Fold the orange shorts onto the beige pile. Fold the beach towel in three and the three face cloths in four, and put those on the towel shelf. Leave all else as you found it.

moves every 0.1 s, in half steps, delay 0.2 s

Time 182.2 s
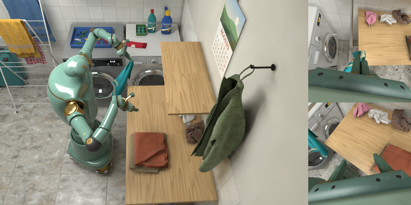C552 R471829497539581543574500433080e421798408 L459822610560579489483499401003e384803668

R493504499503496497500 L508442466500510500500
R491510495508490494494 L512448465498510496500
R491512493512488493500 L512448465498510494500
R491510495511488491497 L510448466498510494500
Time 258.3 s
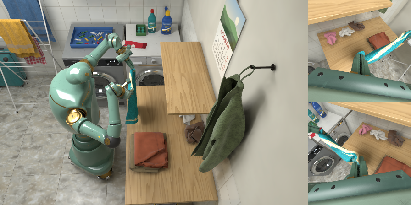C552 R471793500546571552575500434003e447797413 L467793555557568455439499421003e423792637

R428506493500494500500e482488483 L428508497501508502500
R430508494500494500500e485492485 L430508498501508502500
R435508494 L437508500503508501500
R457506496498498501500 L460506501
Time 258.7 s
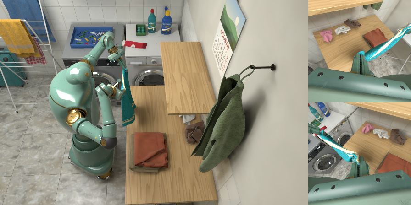C552 R457794499546570555577499436003e443793409 L452794554555568451435499424003e416791641

R483502496498498501500
L500500500501502502500
L503500501
R499500498
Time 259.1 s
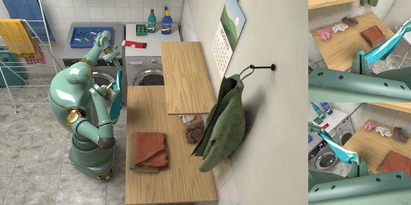C552 R449794499545570555578500437003e441792408 L445795554554568450433499426003e413791643

hold
hold
hold
hold
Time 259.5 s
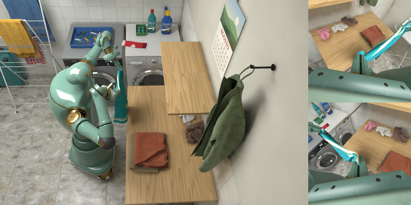C552 R449795499544571555578500438003e441792408 L445795554553568450432499427003e413791643

hold
hold
hold
hold
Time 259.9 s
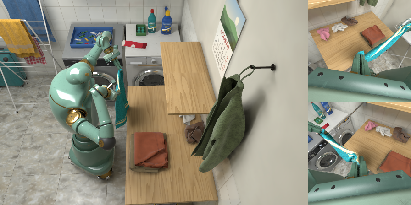C552 R450795499544571555578500438003e441792408 L445795554553568450432499427003e413791643

hold
hold
hold
hold
